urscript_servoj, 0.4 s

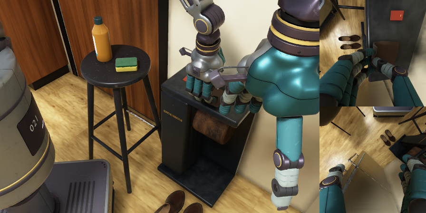R joints 1 36 -2 88 -23 57 -79, 740 -270 344, 0 0 -100, 0 100 0, 202, tips 0 -119 232, 37 116 235, 0 116 235, -37 116 235. L joints 11 60 11 89 -64 40 -88, 770 226 56, 10 12 -99, 70 70 16, 1, tips 0 13 232, 37 -6 233, 0 -16 237, -37 -2 234. Torso joints 78. Camera 510 -606 781, 6 73 -68, 100 -9 -1
servoj([0.0127, 0.6232, -0.0273, 1.5404, -0.4007, 0.9994, -1.3840]) # right
rq_move(0) # right
set_thumb([0.000, -0.119, 0.232]) # right
set_index([0.037, 0.116, 0.235]) # right
set_middle([0.000, 0.116, 0.235]) # right
set_ring([-0.037, 0.116, 0.235]) # right
servoj([0.1981, 1.0546, 0.1989, 1.5553, -1.1247, 0.7028, -1.5400]) # left
rq_move(254) # left
set_thumb([0.000, 0.013, 0.232]) # left
set_index([0.037, -0.006, 0.233]) # left
set_middle([0.000, -0.016, 0.237]) # left
set_ring([-0.037, -0.002, 0.234]) # left
set_torso([0.078])

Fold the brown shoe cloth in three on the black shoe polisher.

servoj([0.0126, 0.6241, -0.0272, 1.5391, -0.4004, 1.0010, -1.3841]) # right
servoj([0.3408, 1.1151, 0.3519, 1.3837, -0.9258, 0.8520, -1.8412]) # left
rq_move(255) # left
set_thumb([0.000, 0.007, 0.230]) # left
set_middle([0.000, -0.007, 0.234]) # left
